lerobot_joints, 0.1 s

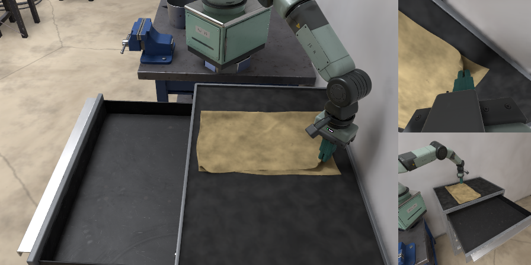R joints 28 72 22 54 -25 57 -98, 610 -238 136, 0 0 -100, 100 2 0, 2. Camera 885 -938 850, -55 48 -68, 67 75 0
{"j1.pos": 27.9, "j2.pos": 72.3, "j3.pos": 21.6, "j4.pos": 54.2, "j5.pos": -24.7, "j6.pos": 57.4, "j7.pos": -98.2, "grip.pos": 2}

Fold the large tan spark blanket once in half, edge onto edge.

{"j1.pos": 27.2, "j2.pos": 74.2, "j3.pos": 21.6, "j4.pos": 51.1, "j5.pos": -24.7, "j6.pos": 58.3, "j7.pos": -98.5, "grip.pos": 2}
